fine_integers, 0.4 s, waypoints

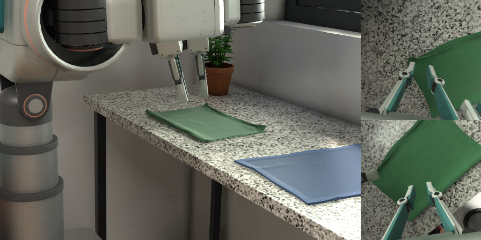R 475 44 79, 26 -8 -96, -54 -84 -7, 27. L 597 126 65, 14 -4 -99, -54 -84 -4, 28. Camera -355 -1319 443, 50 82 -26, 86 -51 3
47464,4412,7901,29771,-8863,4243,2748,59687,12644,6452,30030,-8844,2333,2833

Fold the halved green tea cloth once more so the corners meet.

44994,15468,6201,30761,-469,5996,2748,58470,14918,6105,31221,-505,3276,2833
